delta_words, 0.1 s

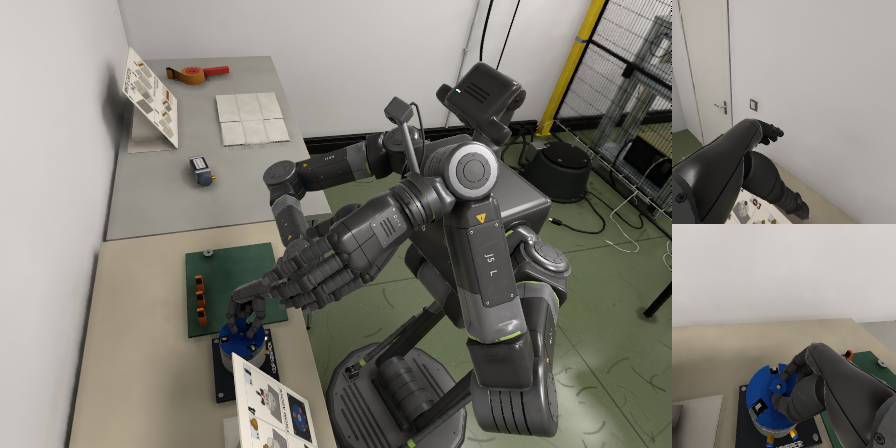R -149 878 587, -14 86 -49, -97 -1 25, 10, tips 15 30 124, 15 65 125, 7 45 63, -10 43 56, -22 42 51. L -20 399 377, -76 64 15, 35 20 92, 96, tips 15 12 123, 21 -106 124, 4 -106 125, -13 -107 122, -28 -104 102. Base. Camera 1818, 5 67 74, 100 -7 0

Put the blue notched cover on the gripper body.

R down 5 cw 1 close 10t501511497i502489497m500500500r500500500l500500500 L right 0 tipaway 0 B500500500
